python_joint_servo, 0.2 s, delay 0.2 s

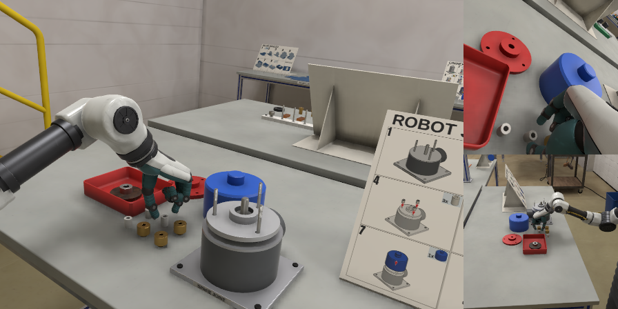R joints 23 30 93 20 -77 16, 541 -431 35, 0 0 -100, 96 -26 0, 15, tips 15 25 125, 15 68 125, 7 43 74, -10 40 66, -22 39 59. Torso joints 337. Base. Camera 80 -902 387, 77 54 -33, 60 -80 8
arm.servo_j([0.394, 0.523, 1.626, 0.349, -1.348, 0.279])
arm.gripper.move(0.015)
arm.move_thumb(0.015, 0.025, 0.125)
arm.move_index(0.015, 0.068, 0.125)
arm.move_middle(0.007, 0.043, 0.074)
arm.move_ring(-0.010, 0.040, 0.066)
arm.move_little(-0.022, 0.039, 0.059)
torso.move(0.337)
base.move(0.000, 0.000, 0.000)

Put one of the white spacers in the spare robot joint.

arm.servo_j([0.384, 0.510, 1.603, 0.338, -1.316, 0.273])
arm.gripper.move(0.016)
arm.move_index(0.015, 0.069, 0.125)
arm.move_middle(0.006, 0.043, 0.074)
arm.move_ring(-0.010, 0.041, 0.065)
arm.move_little(-0.021, 0.039, 0.059)
